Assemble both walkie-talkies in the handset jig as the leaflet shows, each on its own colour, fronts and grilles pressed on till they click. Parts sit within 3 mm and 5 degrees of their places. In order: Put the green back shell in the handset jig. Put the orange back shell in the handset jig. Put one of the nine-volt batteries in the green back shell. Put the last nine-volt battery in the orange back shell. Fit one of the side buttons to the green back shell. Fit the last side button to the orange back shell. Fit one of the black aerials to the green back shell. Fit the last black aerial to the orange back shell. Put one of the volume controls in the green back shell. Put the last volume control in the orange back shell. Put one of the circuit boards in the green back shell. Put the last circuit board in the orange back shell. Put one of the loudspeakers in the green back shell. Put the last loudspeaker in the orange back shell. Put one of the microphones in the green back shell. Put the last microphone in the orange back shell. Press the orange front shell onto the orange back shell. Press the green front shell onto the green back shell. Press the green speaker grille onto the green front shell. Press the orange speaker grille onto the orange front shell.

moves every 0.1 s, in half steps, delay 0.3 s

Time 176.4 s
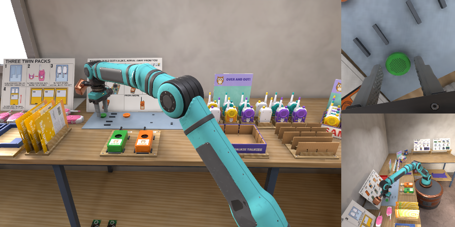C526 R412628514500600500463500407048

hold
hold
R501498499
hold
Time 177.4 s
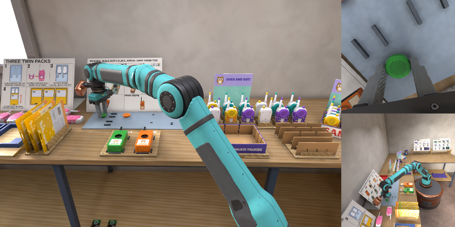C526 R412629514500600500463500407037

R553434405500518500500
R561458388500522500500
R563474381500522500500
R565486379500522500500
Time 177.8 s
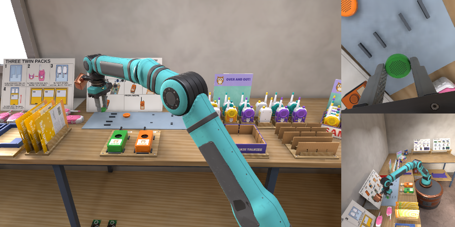C526 R415617508500600500459500409037

R567492380500522500500
R565496381500524500500
R564498383500522500500
R561500388500522500500
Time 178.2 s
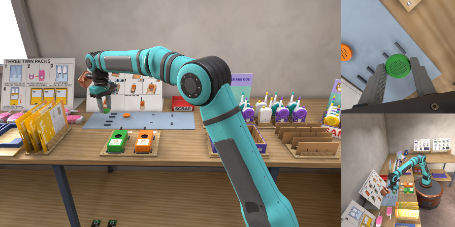C526 R425612489500600500448500415037

R560504393499520501500
R555508400497520500500
R550514408499518499500
R540522427499514499500
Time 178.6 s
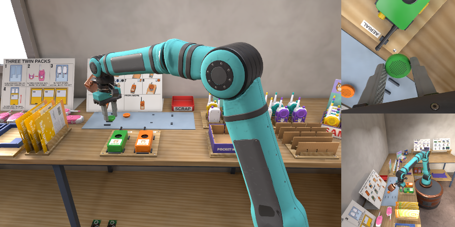C526 R436612469500600501437501423037

R530528445500510500500
R517522469
hold
hold
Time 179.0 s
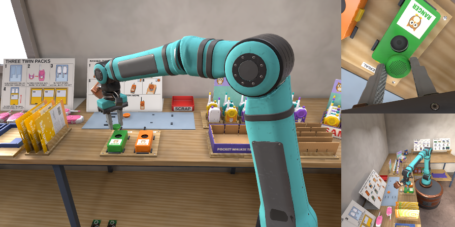C526 R445615454500600500428500430037

hold
R501504499
R501510496
R501514496499500499500
R500512497
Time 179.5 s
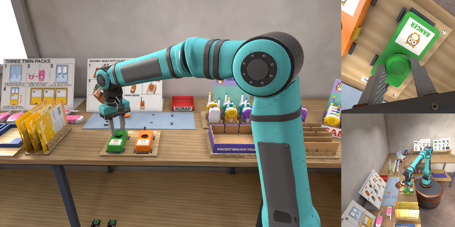C526 R447618450500600500427500432037

R501512499
R501512499
hold
R501504499
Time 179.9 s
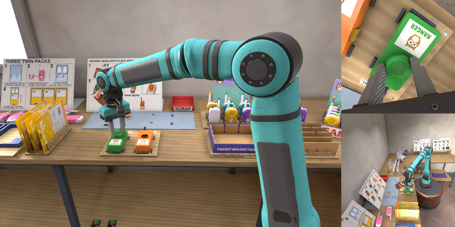C526 R447620449500600500427500432037

hold
R501502499500500500500
hold
hold
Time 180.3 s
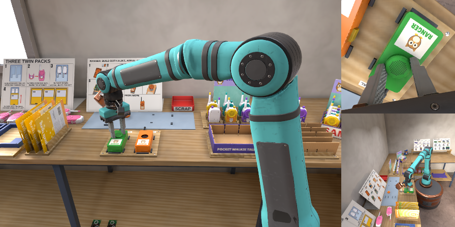C526 R447621450500600500427500432037

R501500499
R501496499
R501492499
R501490499
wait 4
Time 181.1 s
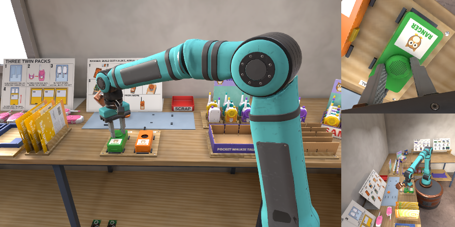C526 R447620450500600500427500432037

R501498499
R501502499
hold
R501502499500500500514
R501500499500500500505
hold
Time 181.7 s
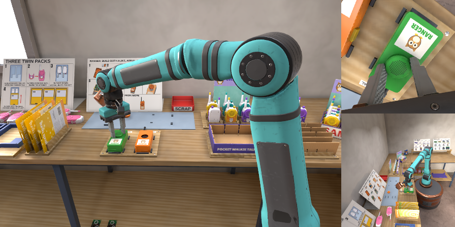C526 R447621450500600500427500432037

hold
hold
hold
R501482499
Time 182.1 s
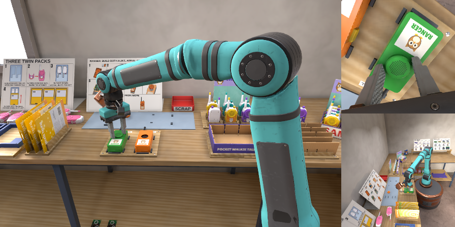C526 R447621450500600500427500432042

R500466506500498500500
R498454535500488500500
R496456572500478500505
R494468605500468500500
R493480620500464500500
R494488627500460500500
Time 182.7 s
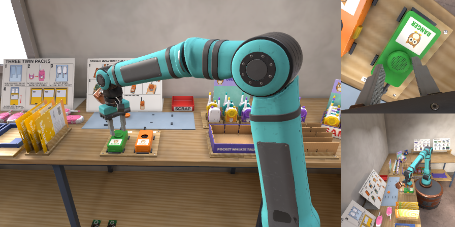C526 R447617451500600500428500430042

R492494629501460501500
R492498629501460501500
R492500626501462501500
R493504623501464501500
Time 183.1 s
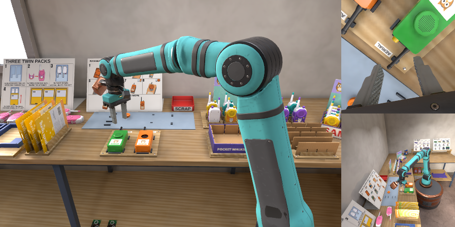C526 R446613470500600499444500417047

R494510619500464500504
R495520612501466499500
R494528602501468499497
R495538578503476500500
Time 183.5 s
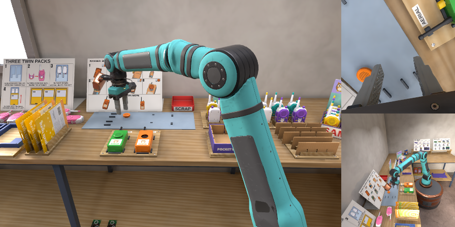C526 R444613492500600500464499407047

R497542551501484501500
R500532525
hold
hold
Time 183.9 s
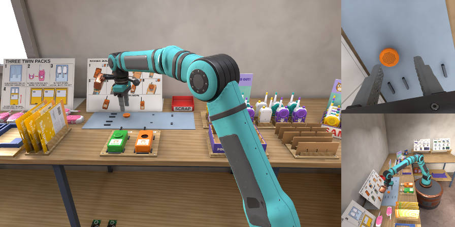C526 R443618510500600500483500401048

hold
hold
hold
R501518496
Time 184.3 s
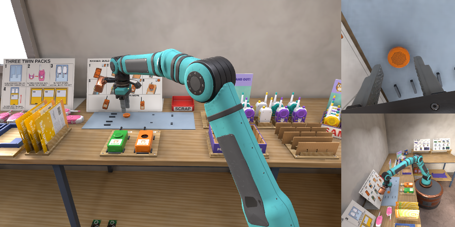C526 R443622514500600500486500401048

R501534496500498500500
R501542496
R501534499
hold
R501506499
hold
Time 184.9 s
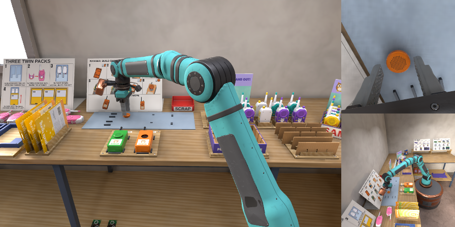C526 R443627513500600500487500401048

R500498497500500500481
hold
hold
hold
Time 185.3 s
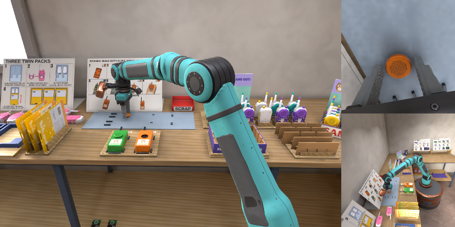C526 R443629513500600500487500401048

hold
R501498499500500500491
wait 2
R500484500
R501466496
R509438480
R520418458500498500500
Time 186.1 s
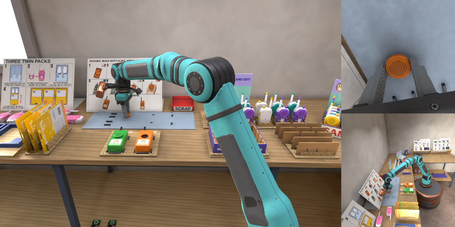C526 R443629513500600500487500401037

R534418427
R546434404500496500500
R554458387500496500500
R557474381500494500500
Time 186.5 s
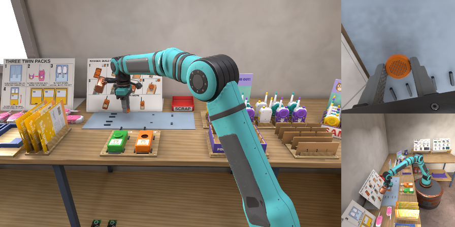C526 R445620510500600500487500401037

R558486377500494500500
R558492377500494500500
R558496380499494499500
R557498381
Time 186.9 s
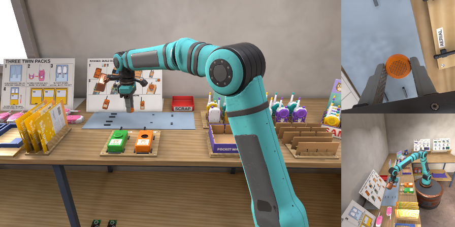C526 R454613491500600500490500400037

R554500387499494499500
R553504391
R548508401499496501500
R544514408499496501500
